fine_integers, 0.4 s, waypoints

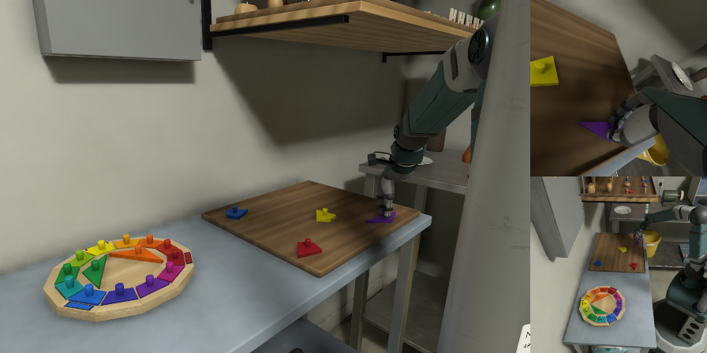R 546 -127 31, -14 4 -99, 95 -27 -14, 8, tips 15 34 125, 24 57 126, 7 57 125. Base. Camera -216 356 367, 94 -20 -28, -20 -98 1
54577,-12725,3056,-24186,-18195,1336,848,1483,3360,12484,2433,5736,12634,653,5680,12539,0,0,0

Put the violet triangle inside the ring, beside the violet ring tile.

54516,-12645,3257,-24158,-18197,1313,0,1583,3779,12309,2356,5403,12473,656,5454,12442,-2,0,1
